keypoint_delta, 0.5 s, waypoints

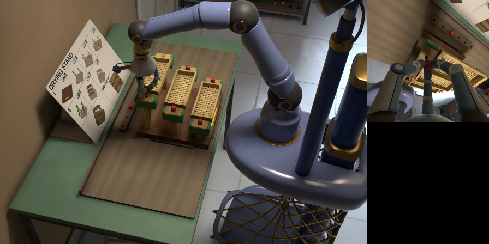R -132 1167 1239, 1 100 6, 23 -6 97, 12, tips 0 -15 146, 12 7 146, -12 6 146. Base. Camera 1420, 0 74 68, 100 0 0

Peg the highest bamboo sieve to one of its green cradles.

R501510499502499512496501489t500511495i486492492m512491493 B500500500
